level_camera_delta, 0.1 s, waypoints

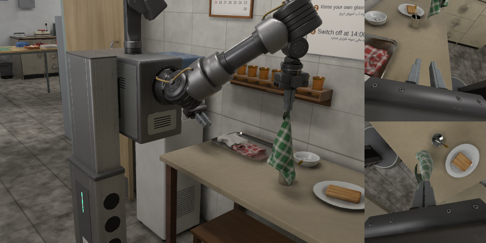R 381 331 1222, 1 100 -1, 96 -1 28, 1. L 123 519 1585, 55 51 -66, -77 0 -64, 21. Base. Camera 689, 1 31 95, 100 -2 0

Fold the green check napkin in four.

R483501522500474500499 L502501497498500498500 B500500501
